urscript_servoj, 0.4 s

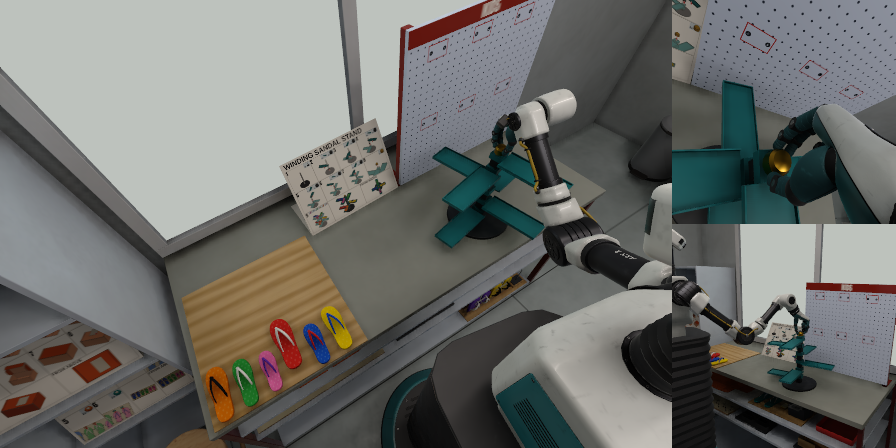R joints 41 18 89 11 -93 8, 593 -365 334, 0 0 -100, 98 -19 0, 25, tips 15 26 124, 24 66 126, 6 66 125, -10 40 64, -21 39 57. Torso joints 460. Base. Camera 9 286 1025, 60 -11 -79, -33 -93 -12
servoj([0.7174, 0.3142, 1.5458, 0.1994, -1.6236, 0.1365])
rq_move(187)
set_thumb([0.015, 0.026, 0.124])
set_index([0.024, 0.066, 0.126])
set_middle([0.006, 0.066, 0.125])
set_ring([-0.010, 0.040, 0.064])
set_little([-0.021, 0.039, 0.057])
set_torso([0.460])
set_base([0.000, 0.000, 0.0000])

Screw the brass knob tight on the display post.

servoj([0.7806, 0.1440, 1.3945, -0.3249, -1.6803, 0.6270])
rq_move(227)
set_thumb([0.017, 0.041, 0.120])
set_index([0.022, 0.055, 0.123])
set_middle([0.006, 0.061, 0.123])
set_ring([-0.010, 0.040, 0.059])
set_little([-0.021, 0.040, 0.054])
